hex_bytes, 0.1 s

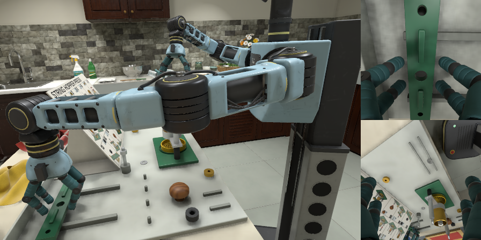R -29 127 975, -8 97 -24, 95 0 -31, 112, tips 18 -66 131, 19 66 131, -19 66 131, -19 -66 131. L -300 338 401, 0 100 0, 98 0 22, 44, tips 19 31 130, 19 -29 130, -19 -29 131, -19 29 130. Base. Camera 377, -1 34 94, 100 4 0

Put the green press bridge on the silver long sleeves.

800800800800800800000800800800800800800800800800800800800803802814800800800988800800800800800800800800800800800800800800800
